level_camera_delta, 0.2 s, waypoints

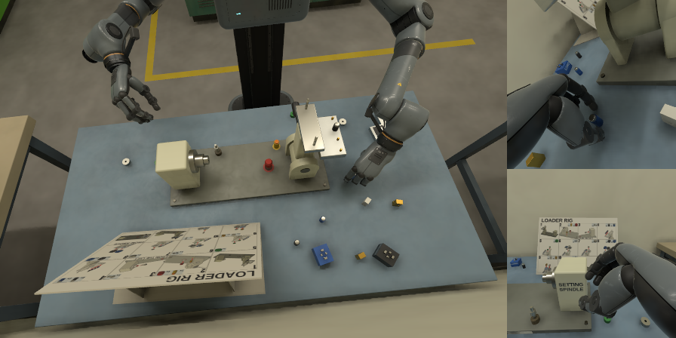R -319 558 424, 58 74 -35, -24 -26 -94, 29, tips 17 24 124, 26 69 125, 6 70 125, -13 40 66. L 274 730 287, -5 100 -4, 62 6 78, 18, tips 17 -23 124, 26 -70 125, 6 -43 75, -13 -40 67. Base. Camera 752, -5 92 40, 100 5 0

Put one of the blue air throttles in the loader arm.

R500500500500500499501t500500500i500500500m500500500r500500500 L500501499500500500499t500500500i500501500m500500499r500500500 B500500500
